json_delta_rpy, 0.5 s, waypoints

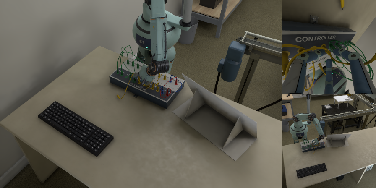R 377 159 100, -20 -61 -76, -23 -73 65, 26, tips 0 -21 146, 19 11 147, -18 11 147. Base. Camera 1334 813 1147, -58 -39 -71, -56 83 0

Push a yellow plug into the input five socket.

{"arm": {"position": {"x": 16.4, "y": 25.6, "z": 53.9}, "rotation": {"roll": 6.9, "pitch": -2.0, "yaw": -1.5}, "grip": 0.18, "thumb": {"thumb_x": 0.0, "thumb_y": 0.0, "thumb_z": 1.0}, "index": {"index_x": -0.9, "index_y": -0.8, "index_z": -0.1}, "middle": {"middle_x": 0.0, "middle_y": 0.0, "middle_z": -0.1}}, "base": {"forward": 0.0, "left": -0.1, "turn_left": 0.0}}
